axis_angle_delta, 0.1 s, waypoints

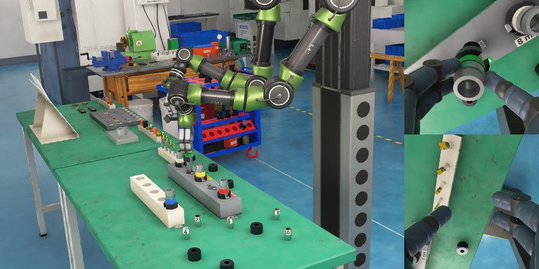R 424 -438 203, 0 0 -100, -93 -36 0, 42, tips 0 -30 145, 12 29 147, -12 29 147. L 527 -84 152, 1 3 -100, -64 -77 -3, 23, tips 0 20 144, 12 -19 147, -12 -20 147. Base. Camera 1254 1669 781, -39 -87 -29, -90 43 -6

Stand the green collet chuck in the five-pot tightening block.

right position: 0.0 0.1 0.0; rotation: 0.11 -0.03 0.99 0.4; gripper: 4.3; thumb: 0.0 0.0 0.0; index: 0.0 0.1 0.0; middle: 0.0 0.0 0.0
left position: 0.0 0.0 -2.3; rotation: 0.73 -0.57 -0.38 0.3; gripper: 0.8; thumb: 0.0 -1.5 -0.6; index: 0.0 1.3 -0.4; middle: 0.0 1.3 -0.5
base: 0.0 0.0 0.0
